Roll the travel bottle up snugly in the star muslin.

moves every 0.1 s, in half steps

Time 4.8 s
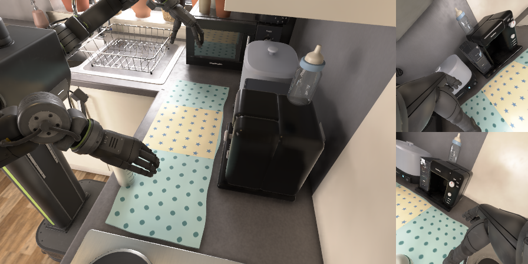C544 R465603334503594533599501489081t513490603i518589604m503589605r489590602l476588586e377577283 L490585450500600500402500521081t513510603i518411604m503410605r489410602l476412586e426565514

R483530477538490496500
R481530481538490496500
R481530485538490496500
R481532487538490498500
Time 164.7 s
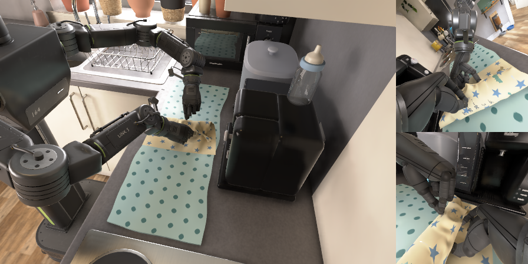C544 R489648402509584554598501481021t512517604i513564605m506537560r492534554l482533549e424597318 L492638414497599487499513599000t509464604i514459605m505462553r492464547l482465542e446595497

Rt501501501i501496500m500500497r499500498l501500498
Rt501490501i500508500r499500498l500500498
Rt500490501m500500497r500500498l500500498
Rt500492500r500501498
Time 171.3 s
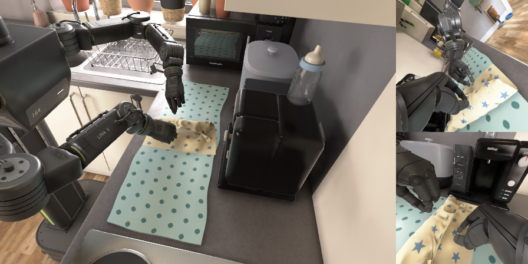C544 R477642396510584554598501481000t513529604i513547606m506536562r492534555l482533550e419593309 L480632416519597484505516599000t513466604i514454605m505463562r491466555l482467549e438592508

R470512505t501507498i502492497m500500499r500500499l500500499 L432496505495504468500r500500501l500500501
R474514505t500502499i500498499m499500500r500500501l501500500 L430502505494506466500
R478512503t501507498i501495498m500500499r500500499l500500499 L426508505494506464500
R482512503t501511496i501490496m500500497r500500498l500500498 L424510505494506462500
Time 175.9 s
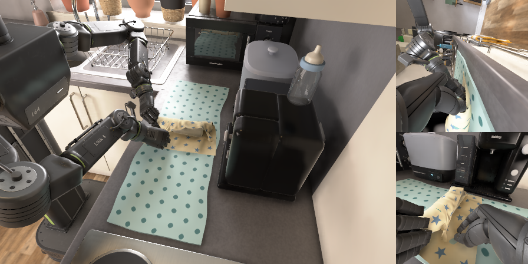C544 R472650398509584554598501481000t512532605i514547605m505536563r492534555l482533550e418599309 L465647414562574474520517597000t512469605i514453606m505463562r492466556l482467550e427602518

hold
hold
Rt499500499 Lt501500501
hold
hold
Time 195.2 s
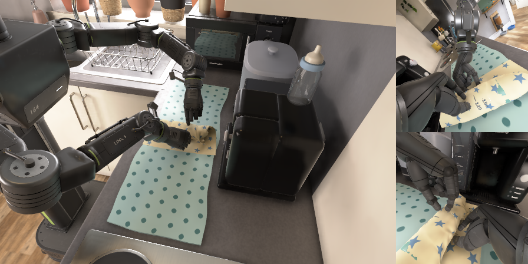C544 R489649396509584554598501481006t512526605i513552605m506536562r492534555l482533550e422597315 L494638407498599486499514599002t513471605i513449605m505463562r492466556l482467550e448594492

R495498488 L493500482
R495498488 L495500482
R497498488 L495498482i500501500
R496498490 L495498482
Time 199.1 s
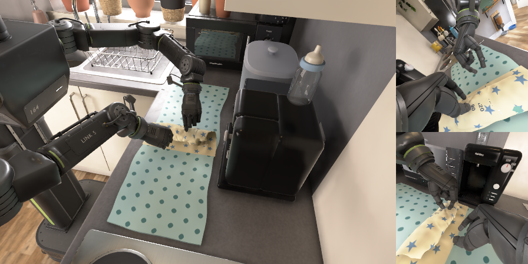C544 R474636385508587549598501481006t512526605i513552605m506536562r492534555l482533550e412587301 L493637399498599486499514599003t512472605i513450605m505463562r492466556l482467550e451593487

R424456505488500503500e490462492
R432462507488500503500 Lt501501500
R446470506490500502500
R464480506
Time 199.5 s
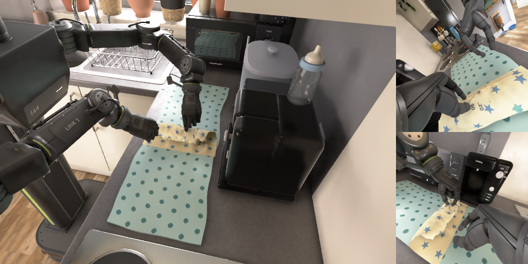C544 R463630386508590543598501481006t512526605i513552605m506536562r492534555l482533550e410582300 L493637399498599486499514599002t512471604i513450605m505463562r492466556l482467550e451593486

Lt501502501
hold
Lt501502501
hold
hold
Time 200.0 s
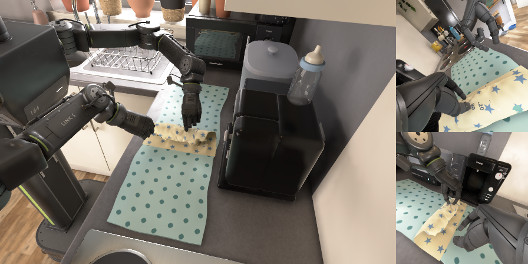C544 R461629386507590542598501481006t512526605i513552605m506536562r492534555l482533550e410580300 L493637399498599486499514599002t513471605i513450605m505463562r492466556l482467550e451593486

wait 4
L498504498
L496504494
L496504492t500502500
L496504490
L493504488t500503500
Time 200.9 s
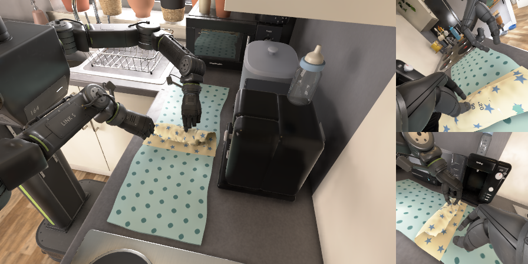C544 R461629386507590542598501481006t512526605i513552605m506536562r492534555l482533550e410580300 L492637398498599486499514599001t513471604i513450605m505463562r492466556l482467550e451593486

L493502486
L493502486
L493504486
L495504484
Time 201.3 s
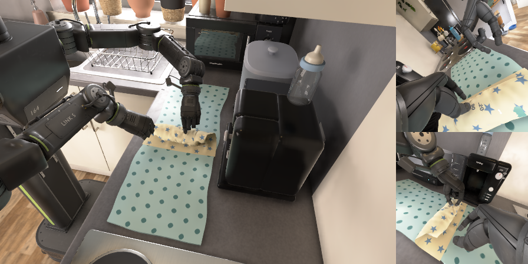C544 R461629386507590542598501481006t512526605i513552605m506536562r492534555l482533550e410580300 L492637396498599486499514599002t513472604i513450605m505463562r492466556l482467550e452593485

L495504484
L493504484
L493504484t499502501
L493504484
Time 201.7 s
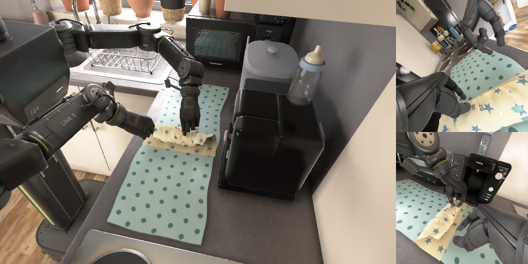C544 R461629386507590542598501481006t512526605i513552605m506536562r492534555l482533550e410580300 L491637393498599486499514599002t513471604i513450605m505463562r492466556l482467550e452593483

L493504484
L493504486
L495504486e505496486
L495504486t498502501
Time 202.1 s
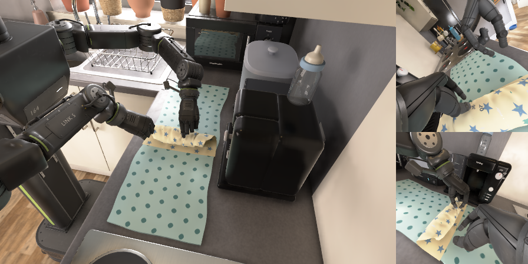C544 R461629386507590542598501481006t512526605i513552605m506536562r492534555l482533550e410580300 L491637391498599486499513599001t513471604i513450605m505463562r492466556l482467550e453593482

L495504486
L495504488
L498502492t499502500
hold
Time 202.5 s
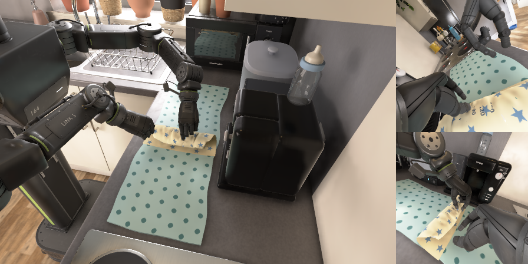C544 R461629386507590542598501481006t512526605i513552605m506536562r492534555l482533550e410580300 L490638389498599487499513599002t512472605i513450605m505463562r492466556l482467550e453593480

L498500498
Lt500501500
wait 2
L496496500
L496492502t501500500
L496486504
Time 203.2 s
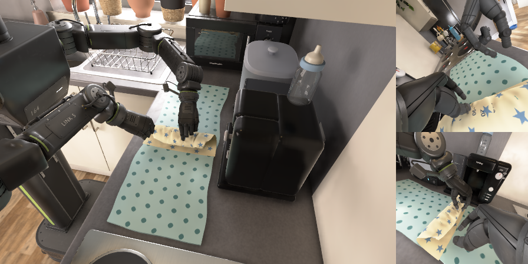C544 R461629386507590542598501481006t512526605i513552605m506536562r492534555l482533550e410580300 L490638389498599486499514599003t512473605i513450605m505463562r492466556l482467550e453593480

L496482506t501499500
L498480510
L499482516
L501486528t500499500
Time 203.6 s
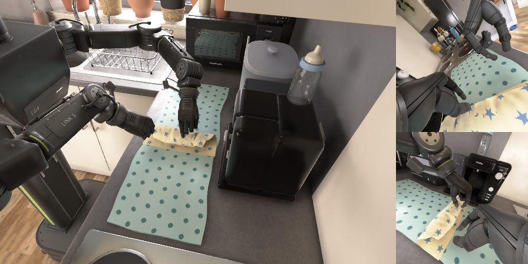C544 R461629386507590542598501481006t512526605i513552605m506536562r492534555l482533550e410580300 L490635390498599486499514599002t513472605i513450605m505463562r492466556l482467550e453592481

L502488540
L502492546
L500494546
L500500544
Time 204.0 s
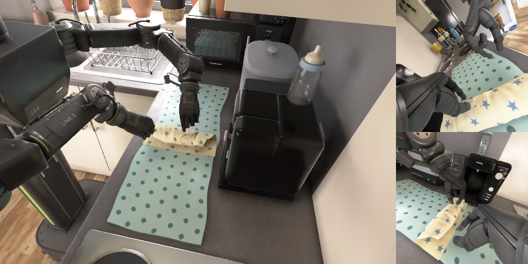C544 R461629386507590542598501481006t512526605i513552605m506536562r492534555l482533550e410580300 L491634396498599486499514599002t513471605i513450605m505463562r492466556l482467550e451592486

L500504540
L500508534
L499508526
L499506518
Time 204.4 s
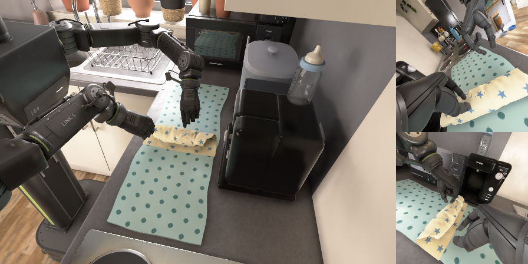C544 R461629386507590542598501481006t512526605i513552605m506536562r492534555l482533550e410580300 L491635402498599486499514599002t513471605i513450605m505463562r492466556l482467550e450593490

hold
hold
hold
hold
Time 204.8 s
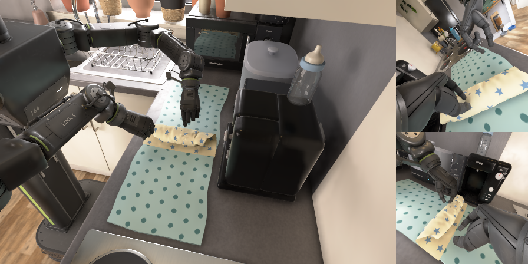C544 R461629386507590542598501481006t512526605i513552605m506536562r492534555l482533550e410580300 L491635403498599486499514599002t513471605i513450605m505463562r492466556l482467550e449593491

Lt503499500i500497501m500500501
Lt523489497i498478502m499498514r500501505l501500502
Lt538475486i501453495m498477537r499495526l500500512
Lt536462473i505443481m496434536r496461544l493481534
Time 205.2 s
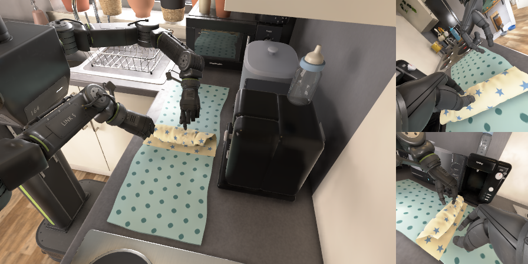C544 R461629386507590542598501481006t512526605i513552605m506536562r492534555l482533550e410580300 L491635403498599486499514599006t536461602i512426607m504460581r490468565l482468554e449593491

Lt516457465i509455476m498418511r495417523l485446530
Lt495464469i508475481m501434484r495425501l481433507
Lt491480482i505490491m502469481l489454491
Lt495494495i501500500m501491492l498486493
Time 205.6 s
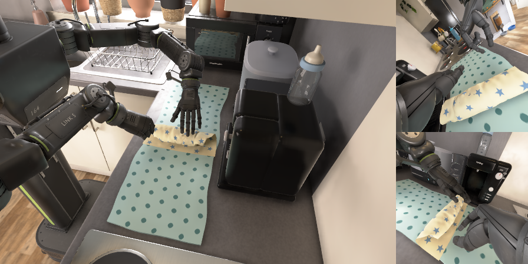C544 R461629386507590542598501481006t512526605i513552605m506536562r492534555l482533550e410580300 L491635403498599486499514599025t551415563i521381583m503374589r486386589l465404579e449593491

Lt499506505i495519516m500516512r500505503l501498498
Lt496518511i492546525m499558517r501537514l503516509
Lt487529510i494568518m501583490r504571497l510549505
Lt476535502i498555507m502566464r505569466l514560483
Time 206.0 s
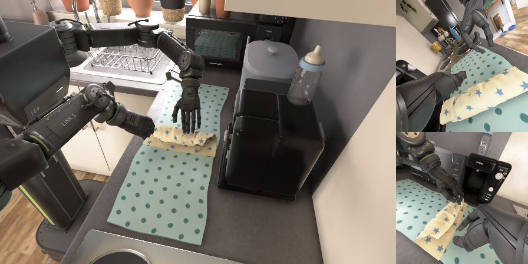C544 R461629386507590542598501481006t512526605i513552605m506536562r492534555l482533550e410580300 L491635403498599486499514599000t543431574i514425608m502433602r488427600l470425587e449593491

Lt475532494i500530498m503530463r504540459l511543464
Lt483521495
Lt492507497i500504499m500502494l503502489
Lt496503498i501504499m500500496r500500495l501500496
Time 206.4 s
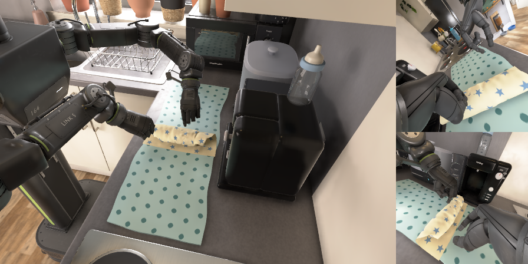C544 R461629386507590542598501481006t512526605i513552605m506536562r492534555l482533550e410580300 L491635403498599486499514599000t519461569i514456606m505463566r492467560l481468553e449593491

L498500504m500500497e502510498
L498504510t499502499i500503499
L499508516l500500499
L497510518i500501500
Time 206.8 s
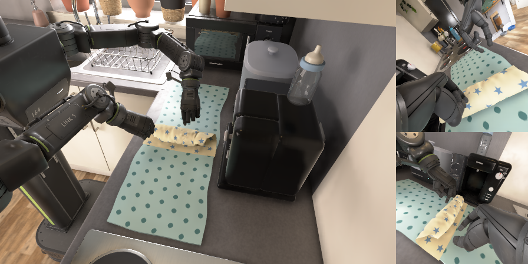C544 R461629386507590542598501481006t512526605i513552605m506536562r492534555l482533550e410581300 L492636404498599486499514599000t518463567i514460605m505463563r492466556l482467551e449594491

L497512516
L496514508
L496514500
L496512496
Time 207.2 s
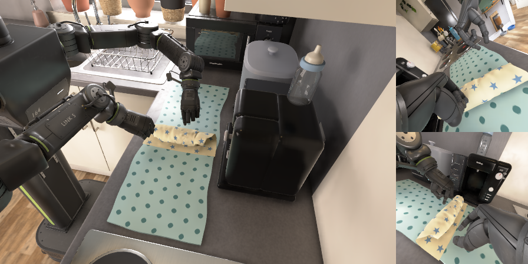C544 R461629386507590542598501481006t512526605i513552605m506536562r492534555l482533550e410581300 L491638406498599486499514599000t518463567i514460605m505463563r492466556l481468550e448596493

L496508492
L496504492
L496500490
L496498490
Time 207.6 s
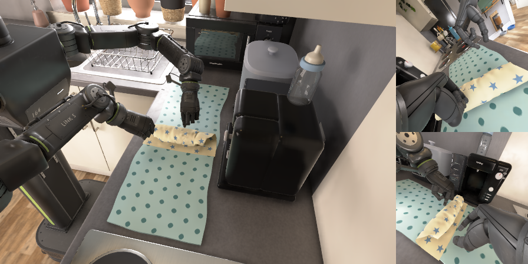C544 R461629386507590542598501481006t512526605i513552605m506536562r492534555l482533550e410581300 L491639404498599486499514599000t518463567i514460605m505463563r492466556l481468550e449596492

L495496488
L495496488
L495496486
L493496486
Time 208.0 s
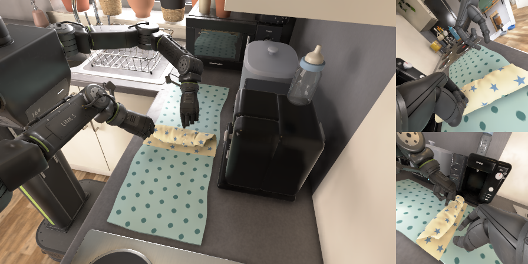C544 R461629386507590542598501481006t512526605i513552605m506536562r492534555l482533550e410581300 L491639403498599486499514599000t518463567i515460604m505463563r492466556l481468550e449596491

L493496484
L493496484
L495496482i500499500
L495496482
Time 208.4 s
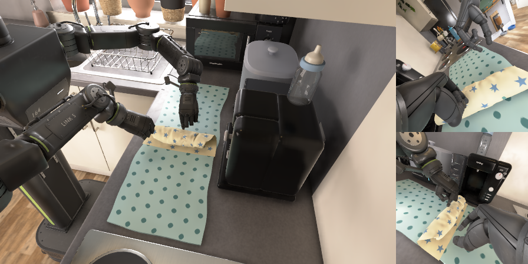C544 R461629386507590542598501481006t512526605i513552605m506536562r492534555l482533550e410581300 L490638400498599486499514599000t518463567i515461604m505463563r492466556l481468550e450596489

L495498482i500498501
L495498482
L495498482i499497501
L495498480i499497501
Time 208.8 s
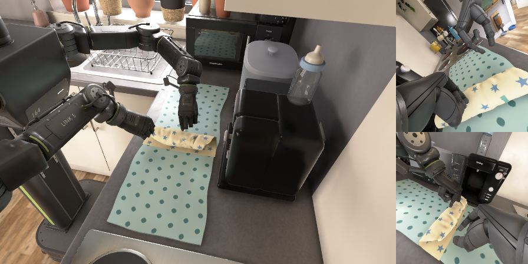C544 R461629386507590542598501481006t512526605i513552605m506536562r492534555l482533550e410581300 L490638398498599486499514599000t518463567i515461604m505463563r492466556l481468550e450596488

L495498480i499496501
L495498480
L495498478
L493500478i499496501
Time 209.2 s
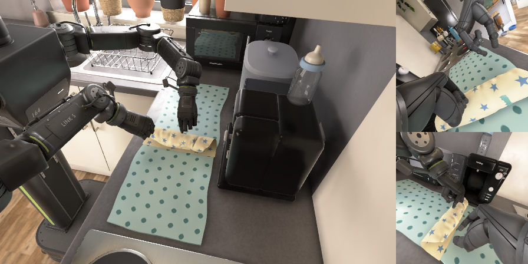C544 R461629386507590542598501481006t512526605i513552605m506536562r492534555l482533550e410581300 L489638395498599486499514599000t518463567i515461604m505463563r492466556l481468550e451595485

L493500478
L493500480i499495501
L495500482
L495500482
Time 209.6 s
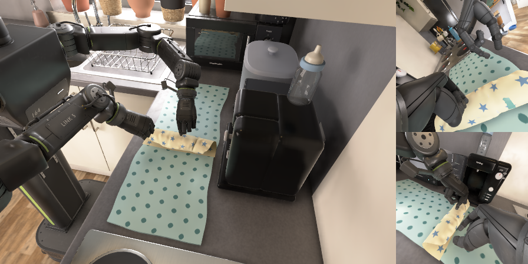C544 R461629386507590542598501481006t512526605i513552605m506536562r492534555l482533550e410581300 L488637392498599486499514599000t518463567i515460604m505463563r492466556l481468550e452595483

L495502482i499495502e505496484
L495502482i499494502
L495502482i499496501
L495504482
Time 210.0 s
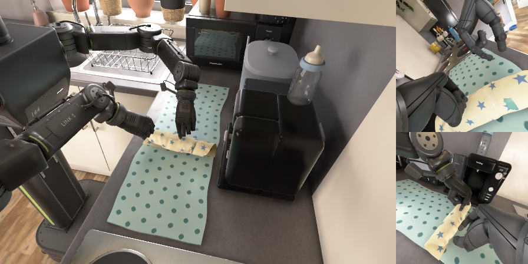C544 R461629386507590542598501481006t512526605i513552605m506536562r492534555l482533550e410581300 L488638389498599486499514599000t518463567i514456606m505463563r492466556l481468550e453595481

L495502484i499500500
L495502488i500501500
L496500490i500502499
L496502492i500501500
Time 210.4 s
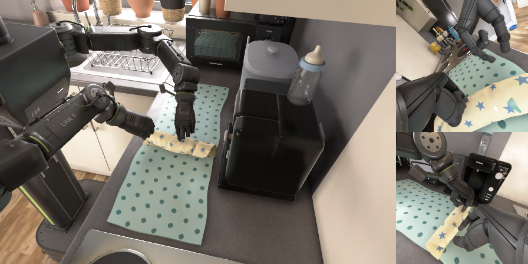C544 R461629386507590542598501481006t512526605i513552605m506536562r492534555l482533550e410581300 L488638387498599486499514599000t518463567i514458605m505463563r492466556l481468550e453595480

hold
L498500496i499498501
L498500498i500501500
hold
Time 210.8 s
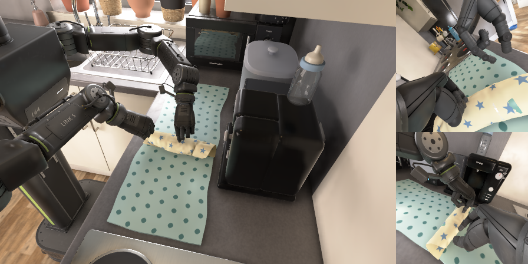C544 R461629386507590542598501481006t512526605i513552605m506536562r492534555l482533550e410581300 L487638386498599486499514599000t518463567i514457605m505463563r492466556l481468550e453595479

Li500503499
hold
hold
hold
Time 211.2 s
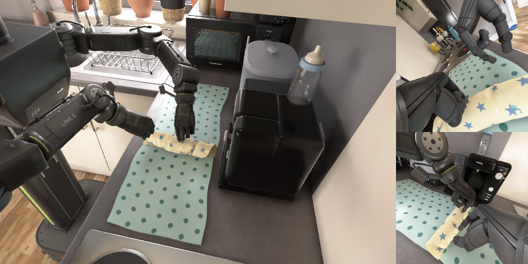C544 R461629386507590542598501481006t512526605i513552605m506536562r492534555l482533550e410581300 L488638386498599486499514599000t518463567i514460605m505463563r492466556l481468550e453595479

Li500501500
hold
hold
hold
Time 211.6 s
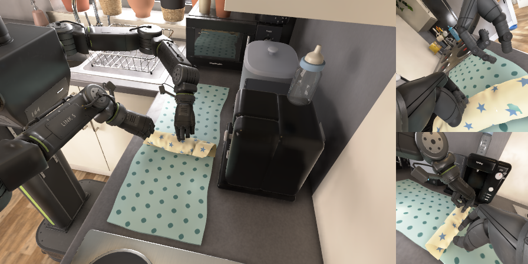C544 R461629386507590542598501481006t512526605i513552605m506536562r492534555l482533550e410581300 L487638386498599486499514599000t518463567i515461604m505463563r492466556l481468550e453595479

hold
hold
Li500499500
hold
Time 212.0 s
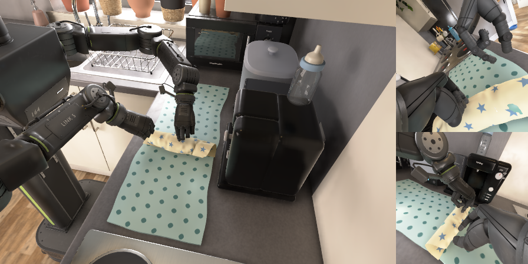C544 R461629386507590542598501481006t512526605i513552605m506536562r492534555l482533550e410581300 L487638386498599486499514599000t518463567i515462604m505463563r492466556l481468550e453595479

hold
hold
hold
hold
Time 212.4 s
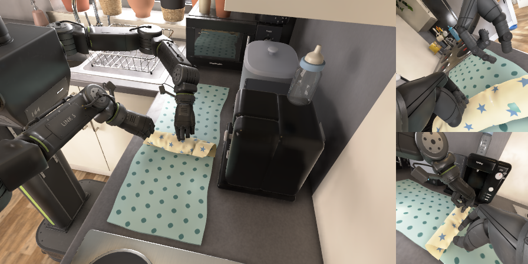C544 R461629386507590542598501481006t512526605i513552605m506536562r492534555l482533550e410581300 L487638386498599486499514599000t518463567i515462604m505463563r492466556l481468550e453595479

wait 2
Li499497501
hold
Li499497501
Li499497501
